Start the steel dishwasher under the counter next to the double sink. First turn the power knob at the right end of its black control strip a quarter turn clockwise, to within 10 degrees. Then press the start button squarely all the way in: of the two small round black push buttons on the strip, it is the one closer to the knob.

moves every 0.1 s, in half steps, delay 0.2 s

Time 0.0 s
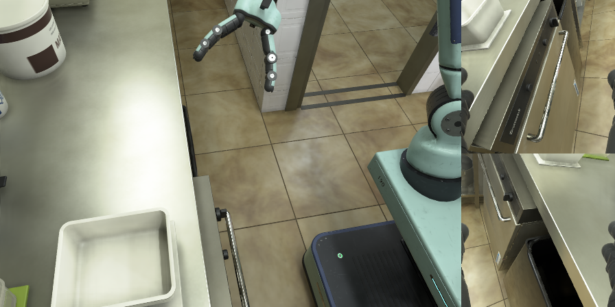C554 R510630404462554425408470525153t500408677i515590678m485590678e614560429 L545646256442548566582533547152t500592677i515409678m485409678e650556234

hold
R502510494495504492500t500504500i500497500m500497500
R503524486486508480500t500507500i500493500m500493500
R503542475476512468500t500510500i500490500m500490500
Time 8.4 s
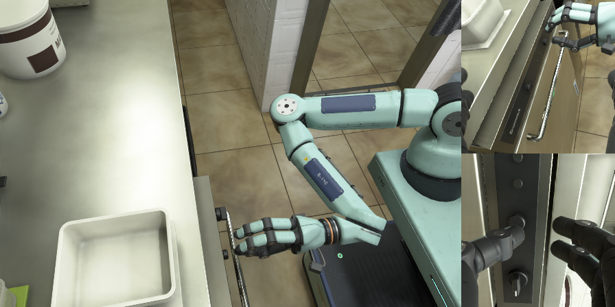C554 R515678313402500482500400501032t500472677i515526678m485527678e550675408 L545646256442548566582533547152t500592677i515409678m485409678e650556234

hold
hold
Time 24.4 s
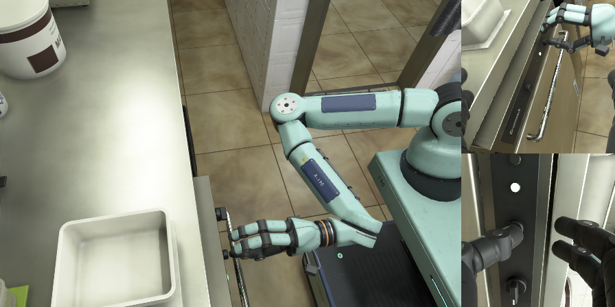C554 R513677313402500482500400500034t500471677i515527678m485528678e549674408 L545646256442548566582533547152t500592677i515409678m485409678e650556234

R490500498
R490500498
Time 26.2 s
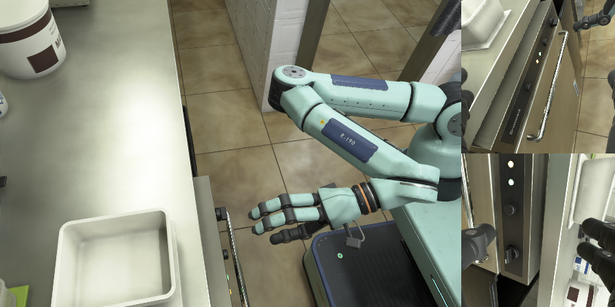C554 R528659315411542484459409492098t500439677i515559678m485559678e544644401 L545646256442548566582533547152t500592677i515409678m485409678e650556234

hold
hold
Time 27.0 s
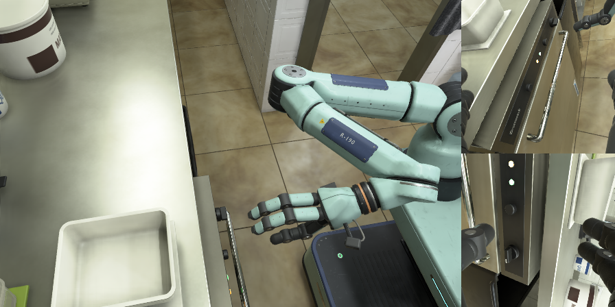C554 R528659315411542484458409492099t500438677i515560678m485560678e544644401 L545646256442548566582533547152t500592677i515409678m485409678e650556234

hold
hold
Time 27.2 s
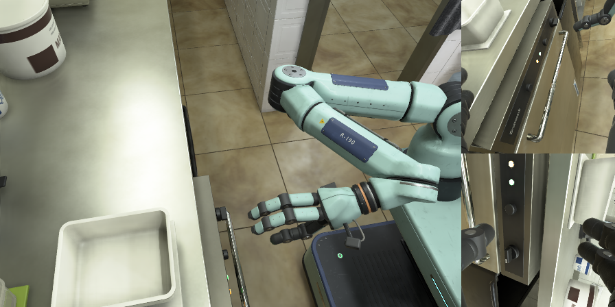C554 R528659315411542484458409492099t500438677i515560678m485560678e544644401 L545646256442548566582533547152t500592677i515409678m485409678e650556234

hold
hold
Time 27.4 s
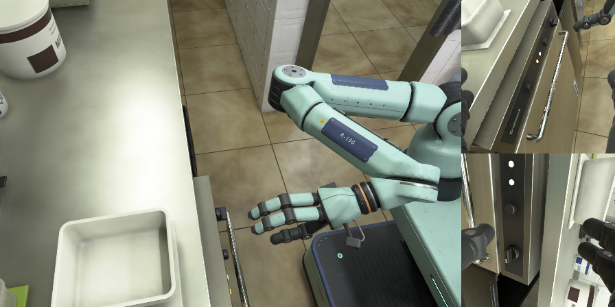C554 R528659315411542484458409492099t500438677i515560678m485560678e544644401 L545646256442548566582533547152t500592677i515409678m485409678e650556234

hold
hold
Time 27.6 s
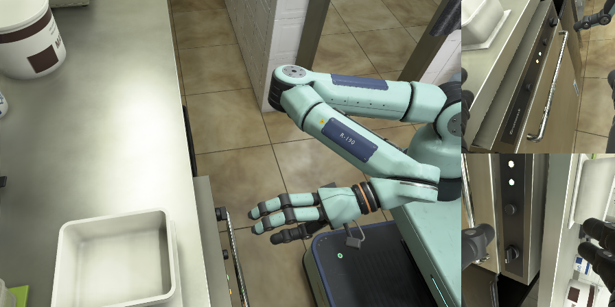C554 R528659315411542484458409492099t500438677i515560678m485560678e544644401 L545646256442548566582533547152t500592677i515409678m485409678e650556234

hold
hold
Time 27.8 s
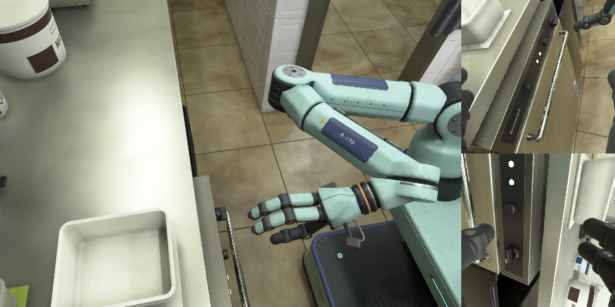C554 R528659315411542484458409492099t500438677i515560678m485560678e544644401 L545646256442548566582533547152t500592677i515409678m485409678e650556234

done
